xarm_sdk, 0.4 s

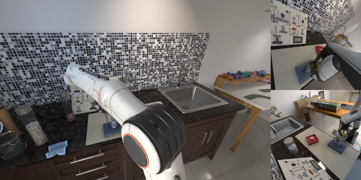R 632 190 194, -1 0 -100, 67 -74 0, 21, tips 21 37 176, 22 97 178, 9 61 101, -14 57 91, -30 57 83. Camera 31 137 618, 86 -20 -46, -23 -97 0
arm.set_servo_cartesian([632.0, 190.4, 194.1, -179.8, 0.5, 41.9])
arm.set_gripper_position(131)
arm.move_thumb(21.4, 36.6, 176.3)
arm.move_index(21.8, 96.7, 178.3)
arm.move_middle(9.0, 61.3, 101.0)
arm.move_ring(-13.8, 57.3, 91.0)
arm.move_little(-30.5, 56.9, 82.7)

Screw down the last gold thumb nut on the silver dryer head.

arm.set_servo_cartesian([630.3, 190.8, 195.3, -179.9, -0.1, 79.8])
arm.set_gripper_position(130)
arm.move_thumb(20.9, 36.2, 176.4)
arm.move_index(21.6, 96.1, 178.2)
arm.move_middle(9.0, 62.1, 105.7)
arm.move_ring(-13.8, 57.3, 94.0)
arm.move_little(-29.9, 55.8, 84.0)
